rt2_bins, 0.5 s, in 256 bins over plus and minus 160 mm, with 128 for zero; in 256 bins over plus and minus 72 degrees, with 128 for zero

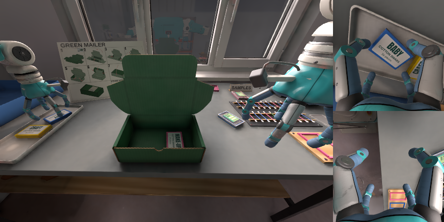R 340 -235 877, 0 -1 -100, 70 -72 0, 97, tips 0 -55 123, 55 0 123, 0 55 123, -55 0 123. L 544 472 777, 0 1 -100, -45 -90 0, 88, tips 0 51 123, 50 0 123, 0 -50 123, -50 0 123. Base. Head 0 35. Camera 165 0 1042, 82 0 -57, 0 -100 0

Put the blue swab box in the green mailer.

0 128 128 128 128 128 128 58 128 128 128 128 128 128 128 128 128 128 128 128 128 128 112 128 127 129 131 128 117 128 115 128 128 128 142 128 140 128 128 128 128 128 128 128
